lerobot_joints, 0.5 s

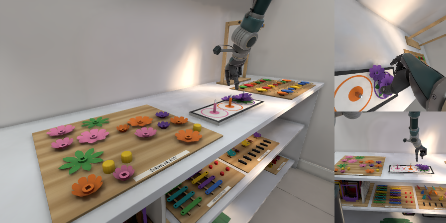R joints -37 108 -31 86 37 -20 110, 312 -675 92, -16 -7 -99, 61 -79 -4, 51, tips 15 1 125, 15 92 125, 6 43 74, -10 40 66, -21 39 60. Torso joints 784. Base. Camera 100 158 261, 54 -77 -35, -82 -57 -2
{"j1.pos": -36.8, "j2.pos": 108.0, "j3.pos": -30.6, "j4.pos": 85.7, "j5.pos": 36.5, "j6.pos": -20.4, "j7.pos": 110.0, "grip.pos": 53, "thumb_x.pos": 15.5, "thumb_y.pos": 1.3, "thumb_z.pos": 124.6, "index_x.pos": 15.4, "index_y.pos": 92.0, "index_z.pos": 125.4, "middle_x.pos": 5.9, "middle_y.pos": 43.2, "middle_z.pos": 74.4, "ring_x.pos": -9.7, "ring_y.pos": 40.1, "ring_z.pos": 66.5, "little_x.pos": -20.9, "little_y.pos": 39.3, "little_z.pos": 59.6, "t1.pos": 783.9, "forward.pos": 0.0, "left.pos": 0.0, "turn_left.pos": 0.0}

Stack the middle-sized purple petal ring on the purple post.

{"j1.pos": -54.8, "j2.pos": 109.7, "j3.pos": -11.9, "j4.pos": 82.6, "j5.pos": 50.7, "j6.pos": -31.5, "j7.pos": 105.3, "grip.pos": 53, "thumb_x.pos": 15.4, "thumb_y.pos": 1.3, "thumb_z.pos": 124.5, "index_x.pos": 15.4, "index_y.pos": 92.1, "index_z.pos": 125.3, "middle_x.pos": 5.7, "middle_y.pos": 43.3, "middle_z.pos": 74.3, "ring_x.pos": -9.7, "ring_y.pos": 40.1, "ring_z.pos": 66.9, "little_x.pos": -20.7, "little_y.pos": 39.3, "little_z.pos": 59.6, "t1.pos": 783.1, "forward.pos": 0.0, "left.pos": 0.0, "turn_left.pos": 0.0}
